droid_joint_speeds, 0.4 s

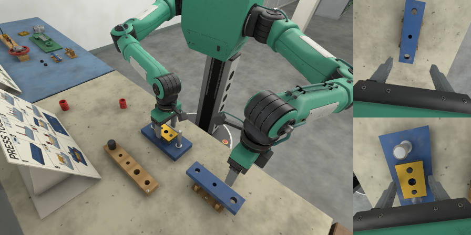R joints 79 -2 -87 70 -102 89 -12, 600 131 64, 0 0 -100, 100 -10 0, 68. L joints 81 54 -71 80 82 -100 -72, 665 438 178, 1 0 -100, -100 10 -1, 80. Torso joints 681. Camera 997 453 631, -59 -41 -70, -61 79 6

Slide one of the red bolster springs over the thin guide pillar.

[0.16, 0.01, 0.11, 0.06, 0.12, 0.16, 0.04, 0.38, 0.00, 0.00, 0.00, 0.00, 0.00, 0.00, 0.00, 0.28, 0.000]
